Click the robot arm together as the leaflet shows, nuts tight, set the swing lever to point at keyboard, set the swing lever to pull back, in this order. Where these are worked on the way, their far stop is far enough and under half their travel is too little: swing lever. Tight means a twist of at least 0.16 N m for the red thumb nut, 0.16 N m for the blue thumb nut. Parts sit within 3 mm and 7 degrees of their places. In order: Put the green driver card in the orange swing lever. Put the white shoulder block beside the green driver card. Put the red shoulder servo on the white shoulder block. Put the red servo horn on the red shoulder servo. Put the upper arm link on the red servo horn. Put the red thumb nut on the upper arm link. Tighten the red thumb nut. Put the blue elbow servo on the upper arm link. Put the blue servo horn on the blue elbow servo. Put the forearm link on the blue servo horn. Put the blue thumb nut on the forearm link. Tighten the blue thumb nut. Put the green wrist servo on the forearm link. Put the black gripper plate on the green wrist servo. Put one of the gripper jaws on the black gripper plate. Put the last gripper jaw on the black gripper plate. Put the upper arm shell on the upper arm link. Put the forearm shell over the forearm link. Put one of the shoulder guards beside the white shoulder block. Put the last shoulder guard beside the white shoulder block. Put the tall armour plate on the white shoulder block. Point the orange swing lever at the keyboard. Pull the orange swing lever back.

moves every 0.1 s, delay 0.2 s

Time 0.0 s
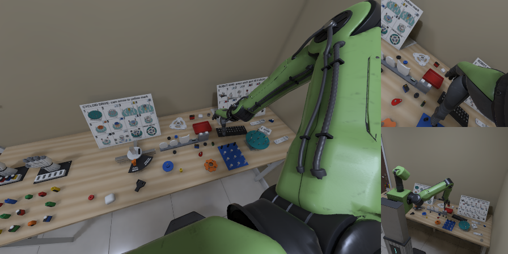C550 R539632363500600500466500594096t515488623i521606624m504606625r487607622e575520319 E481550

hold
R501494500500500503500
R502484501499500508500
R507476506502500510500
R515471514509500508500
R521471520514502505500
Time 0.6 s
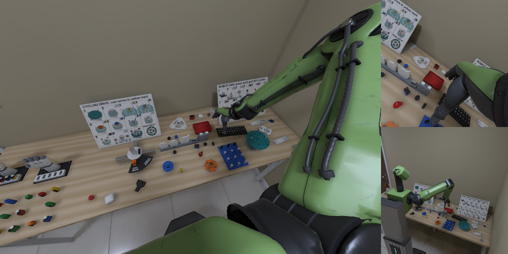C550 R540627364491600501467496594096t515488623i521606624m504606625r487607622e585520314 E481550

R524473523517504502500
R525476522517506499500
R527478520517507497500
R528479518517508497500
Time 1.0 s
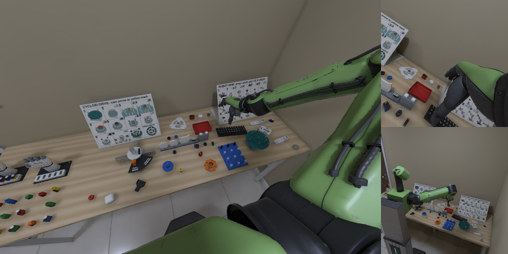C550 R549616374488597523472474592096t515488623i521606624m504606625r487607622e600526302 E481550

R530479516516509496500
R531481513515510496500
R531483511514511495500
R531487509512513495500
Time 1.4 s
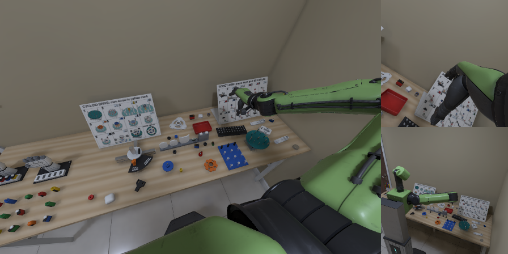C550 R562607382497589546481455587096t515488623i521606624m504606625r487607622e611538292 E481550

R531490507510514495500
R531494503507516495500
R531497500504517494500
R531497497502518494500
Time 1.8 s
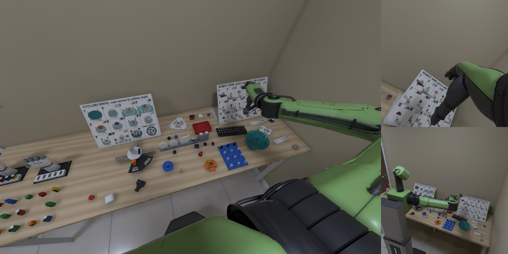C550 R576602386514581556494444582096t515488623i521606624m504606625r487607622e617554284 E481550

R531498495502518494500e501518494
R523498495501513496500e500519496
R511499497500506498500e500511498
Re500503499
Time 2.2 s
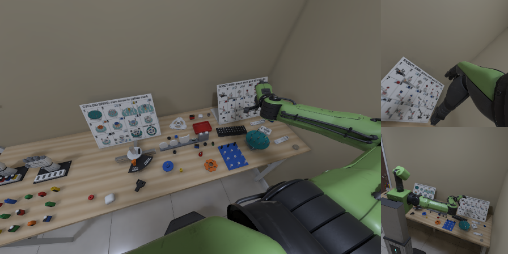C550 R589602384532578553509442581096t515488623i521606624m504606625r487607622e617561282 E481550

hold
hold
R500500500
hold
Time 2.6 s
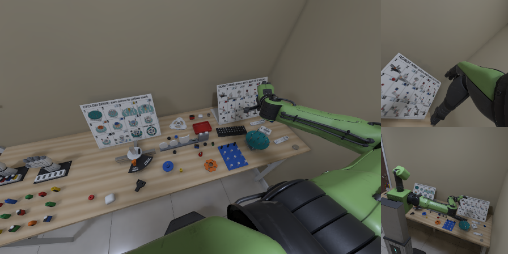C550 R589602384534578552510442581096t515488623i521606624m504606625r487607622e617562282 E481550

Ri499500500m500491500r500498500
Ri497500500m500470494r500475500
Ri495500500m501448474r501445484
Ri495500500m502451454r502442458
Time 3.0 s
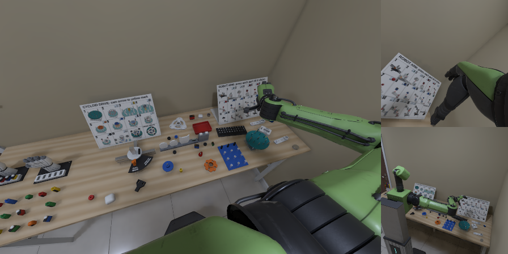C550 R590602384533578552510442581096t515488623i520606624m504593624r487599622e617561282 E481550

Rm502472458r502464447
Rr501491466
Rr501499486
Rr501500496
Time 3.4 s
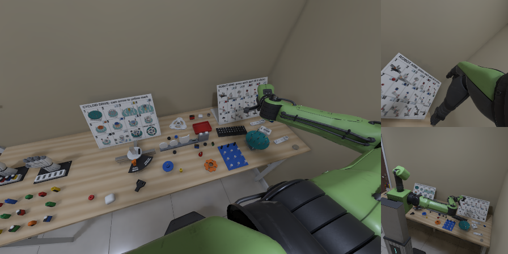C550 R590602384533578552510442581072t515488623i515605624m506544576r489541570e617561282 E481550

hold
hold
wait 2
R500498500
R500493500e500498499
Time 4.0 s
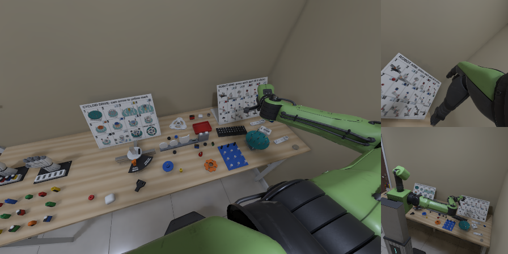C550 R590602384533578552510442581072t515488623i515605624m506544575r490541567e617561282 E481550

R499487500e500495498
R499483499e500489499
R500485499e500486500
R500492500e500493500
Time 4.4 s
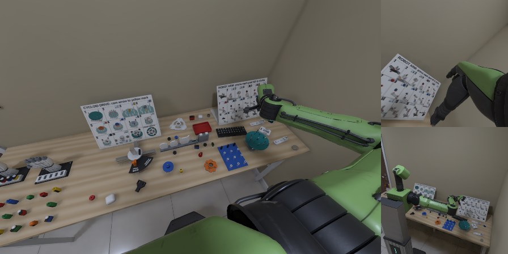C550 R589602384534578553510442581072t515488623i515605624m506544575r490541567e617561282 E481550

Re500499500
hold
hold
hold
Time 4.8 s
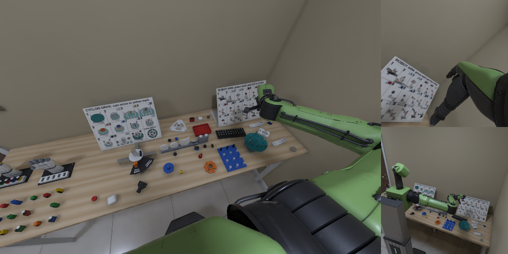C550 R590602384533578552510442581072t515488623i515605624m506544575r490541567e617562282 E481550

hold
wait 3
B500500503
B500500513
B500500529
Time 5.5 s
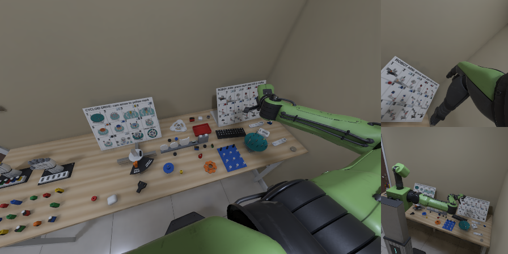C550 R589602384534578553510442581072t515488623i515605624m506544575r490541567e617562282 E481550

R498500501 B500500544
B500500557
R497500501 B500500566
B500500573
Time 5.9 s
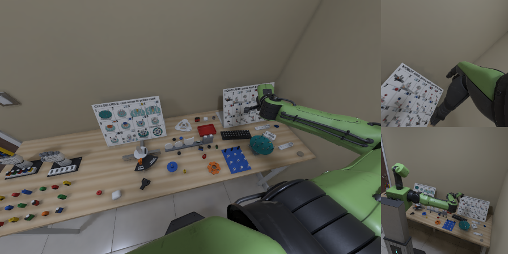C550 R589602384533578553510442581072t515488623i515605624m506544575r490541567e615564284 E481550

B500500576
B500500576
B500500572
B500500565
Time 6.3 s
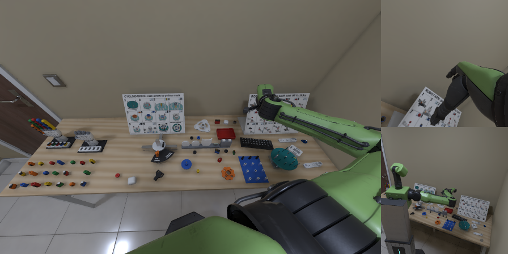C550 R589602384533578553510442581072t515488623i515605624m506544575r490541567e615566284 E481550

B500500556
B500500544
R501499499 B500500529
B500500514
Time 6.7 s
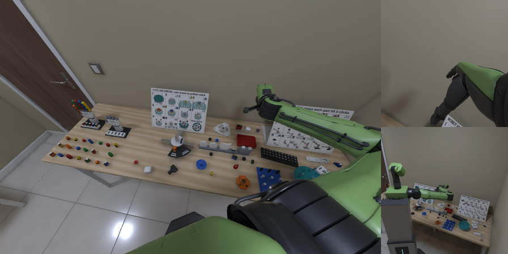C550 R589602384534578553510442581072t515488623i515605624m506544575r490541567e616566282 E481550

R502500499 B496500509
B487500516
R500499499 B475499531
B465499546
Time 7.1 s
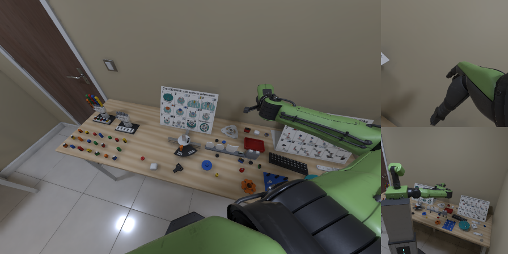C550 R590602384534578552510442581072t515488623i515605624m506544575r490541567e617562281 E481550

B456498558
R499498498 B449497567
B444496574
R500500500 B442496576
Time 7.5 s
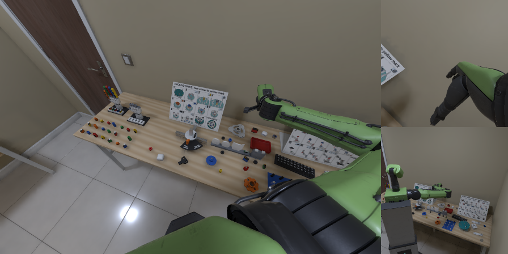C550 R589602384534578553510442581072t515488623i515605624m506544575r490541567e617564281 E481550

B441496576
R500500500 B444496572
B448497567
B455497558
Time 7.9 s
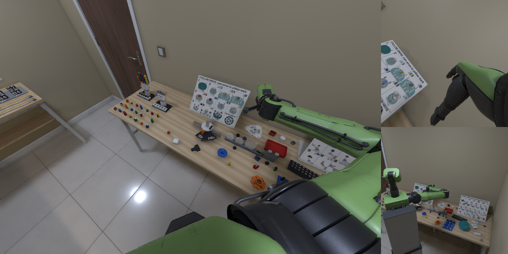C550 R589602384534578553510442581072t515488623i515605624m506544575r490541567e616566281 E481550

B464498547
R501501501 B474499534
B485499518
hold
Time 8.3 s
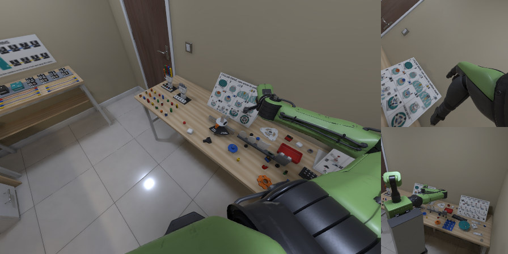C550 R589601384534578553510441580072t515488623i515605624m506544575r490541567e617565282 E481550

R501501501
hold
hold
hold
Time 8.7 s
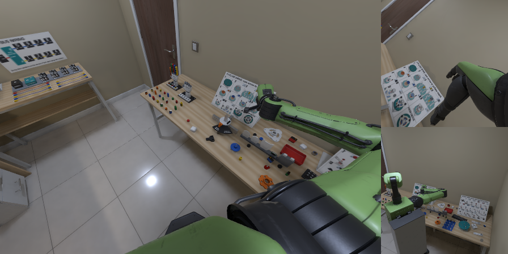C550 R590601384534578553510442581072t515488623i515605624m506544575r490541567e617559282 E481550

R500500499
hold
hold
hold
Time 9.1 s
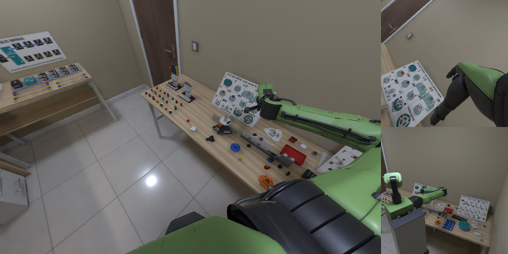C550 R590602384533578553510442581072t515488623i515605624m506544575r490541567e617561282 E481550

hold
hold
hold
hold
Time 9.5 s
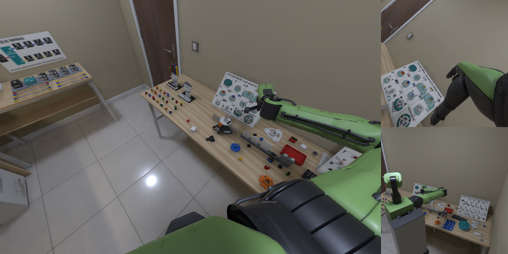C550 R590602384533578552510442581072t515488623i515605624m506544575r490541567e617561282 E481550

hold
E493500
E471500
E438500
E406499
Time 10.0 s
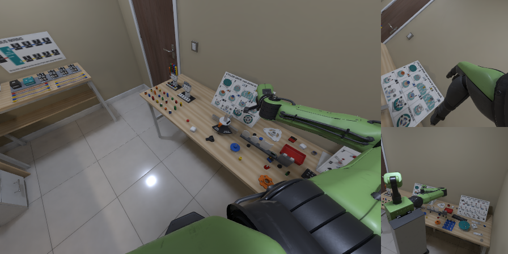C550 R585602386532578553507442581072t515488623i515605624m506544575r490541567e616561285 E479550

E386499
E384499
E402500
E436500
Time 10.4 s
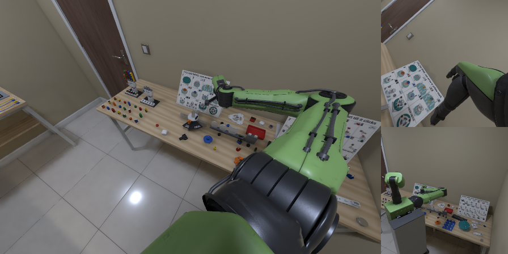C550 R514602407507578562474442577072t515488623i515605624m506544575r490541567e583561327 E455550

hold
hold
hold
hold
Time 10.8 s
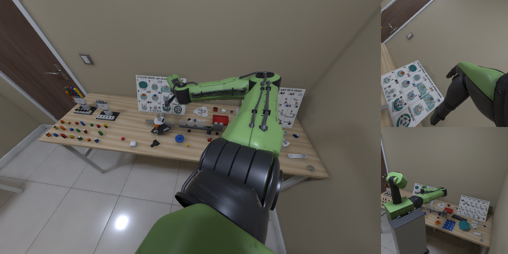C550 R475602406494578562458442569072t515488623i515605624m506544575r490541567e560561343 E442550

hold
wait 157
R500503500e500503500
R500505500e500506500
R500505500e500505500
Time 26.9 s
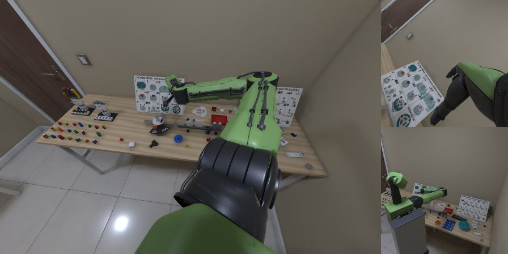C550 R474602405493578562457442569072t515488623i515605624m506544575r490541567e559561343 E442550

Re500501500
hold
hold
hold
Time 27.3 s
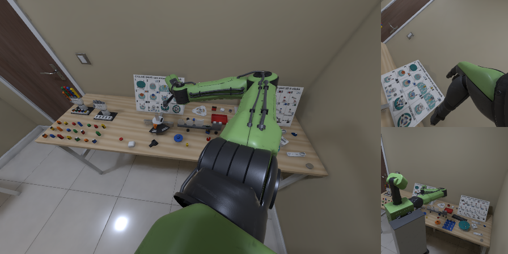C550 R474602406493578562457442569072t515488623i515605624m506544575r490541567e559560343 E442550

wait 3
R510504510500505499500t500505502i500489502
R521509521500510498500t500512502i500482502
R531515528499513497500t500511501
R535518530498514496500t500512500i500489500
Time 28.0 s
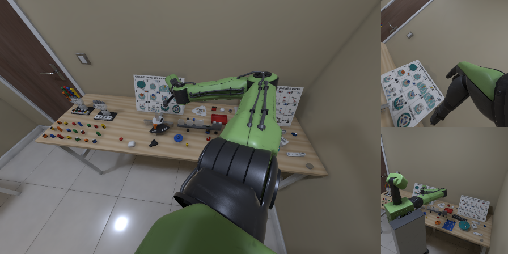C550 R477603408497578562460442571065t515491624i515598625m506544575r490541567e560565342 E442550

R538521528497515496500t500509500i500490500
R538524523496516496500t500511500i500489500
R539527519495516495500t500511500i500489500
R538531514494515494500t500509500i500488500
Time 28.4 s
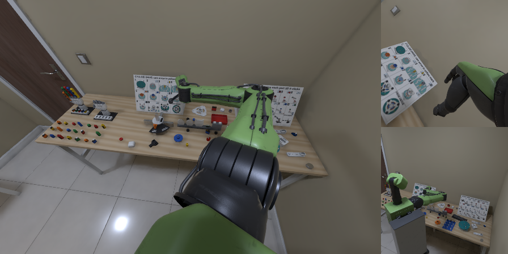C550 R492611420514580559473446580042t515506625i515581626m506544575r490541567e559576340 E442550

R537534510493514494500t500509500i500487500
R536537506492513494500t500509500i500493500
R533540501490513494500t500510500i500494500
R531541496489512494500t500511500
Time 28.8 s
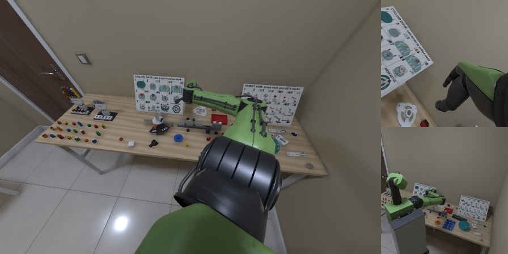C550 R509625425531583546487456589022t515518625i515566626m506543575r490541567e556587337 E442550

R528542492489511494500t500504499i501493498r500500499
R525543488488510495500t501516495i503483494m500500497r500500497
R521545484487510495500t500504499i500497499m500500499r499500500
R518545481486509495500t501512497i501493497m500500498r500500499
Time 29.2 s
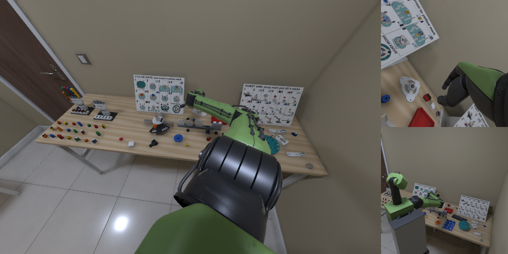C550 R522643423545586526499471596008t515528624i516559625m506544574r490541566e552596333 E442550

R515545480487507496500t502517494i503487494m500500497r500500497
R511546481488505498500t499495502i498509503m500500501r500500501
R507544486492503502500i498512504
R503539493496501505500
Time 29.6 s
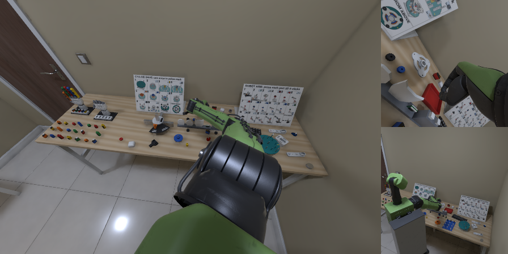C550 R529662414552586504509490599000t516540621i520550622m507544571r490541563e545605330 E442550

R502531497499500506500i498504501
R500523499500500506500t500499500i499501500
R500512500
hold
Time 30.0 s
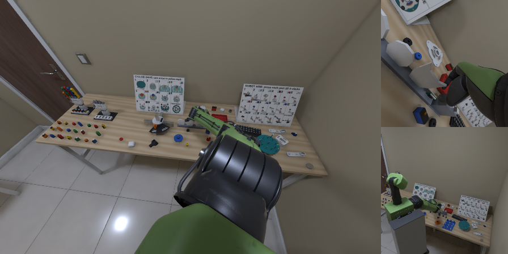C550 R531678411546589498512496599007t515531624i516563626m507544574r490540566e541609328 E442550

hold
hold
hold
R500499499501500500500
R500498498
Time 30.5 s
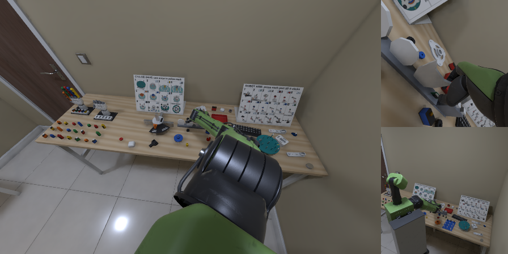C550 R530680411544590498512496599007t515531624i516562625m507544574r490541566e541609327 E442550

hold
hold
hold
R500502500
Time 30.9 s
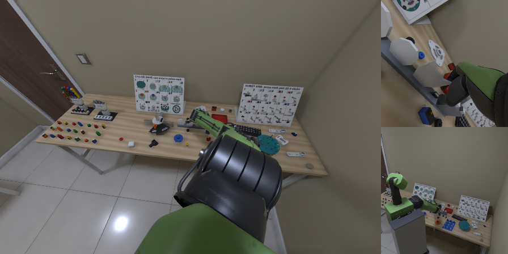C550 R531679411544590499512496599007t515531624i516562625m507544574r490541566e542609327 E442550

R500508500e500508500
R500514500e501515500
R500516500e501517500
R499510500e500510500
hold
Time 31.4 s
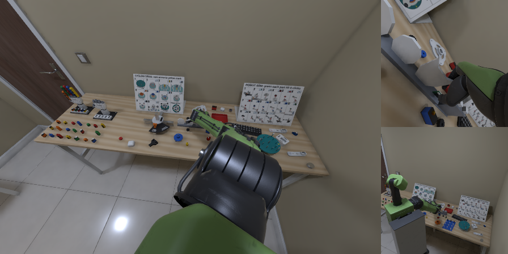C550 R531679411544590499512496599007t515531624i516562625m507544574r490541566e542610327 E442550

hold
hold
hold
Ri500499500
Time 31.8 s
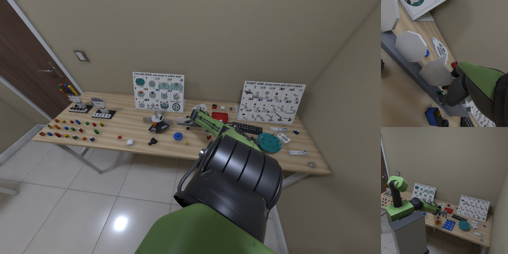C550 R530679411544590499512496599007t515531624i516562625m507544574r490541566e542609327 E442550

Rt500505500i500495500
hold
Ri500495500
Rt500504500i501495500
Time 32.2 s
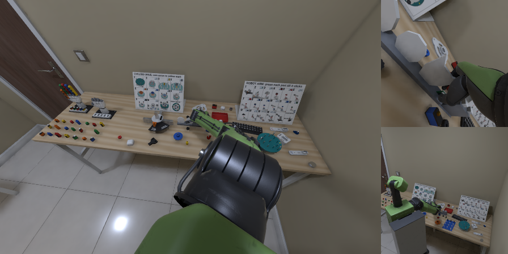C550 R531679411544590499512496599002t515535624i516558626m507544574r490541566e542609327 E442550

Rt500504500i501494500
Rt500501500i500497499
Rt501505498i501493497m500500499r500500499
Rt501510496i502489495m500500497r500500497
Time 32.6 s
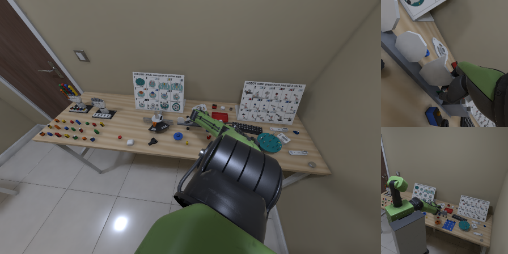C550 R530679411544590499512496599000t515536625i516556627m507544574r490541566e542609327 E442550

Rt501512496
Rt501512496i502489496m500500497r500500497
Rm500500497r500500497
Rm500500497
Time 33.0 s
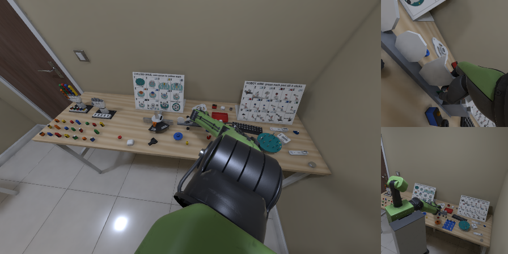C550 R531680411544590499512496599000t515537624i516555625m507544571r490541563e542609327 E442550

Rm500500497r500500497
R500497500e500497500
R500490500m500500497r500501497e500490500
R500483500e500483500
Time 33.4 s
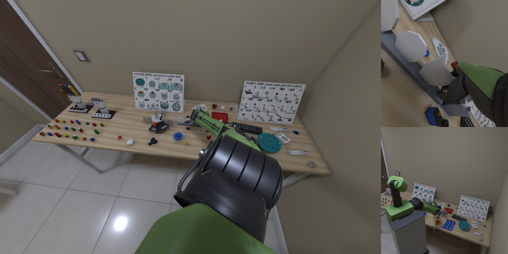C550 R531680411544590499512496599000t515537624i516555626m507544567r490541559e542609327 E442550

R500480500m500500497r500501498e500480500
R500485499e500484500
R500493499
Rm500501499r500501499
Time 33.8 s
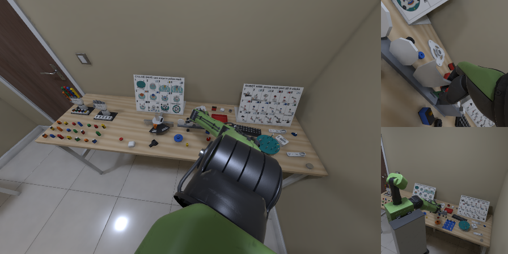C550 R531679411544590499512496599000t515537624i516555625m507544564r490542557e542609327 E442550

hold
hold
hold
hold
